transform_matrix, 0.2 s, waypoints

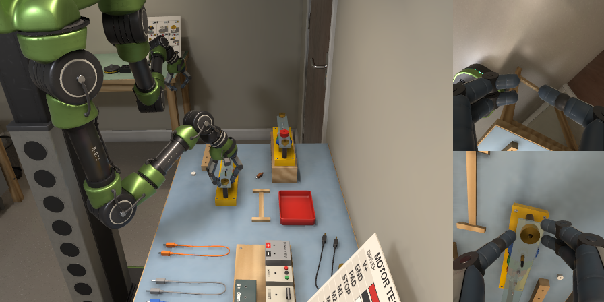R 376 67 99, 0 0 -100, -95 -32 0, 32, tips 0 -25 146, 12 24 147, -12 24 147. L 100 759 142, 0 0 -100, 85 53 0, 22, tips 0 20 130, 12 -19 130, -12 -19 131. Base. Camera 499 -1005 851, -9 85 -51, 100 7 -5
right matrix: 0.324 -0.946 -0.002 0.376 -0.946 -0.324 0.000 0.067 0.000 0.002 -1.000 0.099; gripper: 0.032; thumb: 0.000 -0.025 0.146; index: 0.012 0.024 0.147; middle: -0.012 0.024 0.147
left matrix: -0.528 0.849 0.000 0.100 0.849 0.528 -0.003 0.759 -0.003 -0.001 -1.000 0.142; gripper: 0.022; thumb: 0.000 0.020 0.130; index: 0.012 -0.019 0.130; middle: -0.012 -0.019 0.131
base: 0.000 0.000 0.000

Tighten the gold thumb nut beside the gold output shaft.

right matrix: 0.495 -0.869 -0.005 0.376 -0.869 -0.495 -0.002 0.067 -0.001 0.005 -1.000 0.099; index: 0.012 0.023 0.147; middle: -0.012 0.024 0.146
left matrix: -0.528 0.849 0.001 0.100 0.849 0.528 -0.003 0.759 -0.003 -0.001 -1.000 0.141
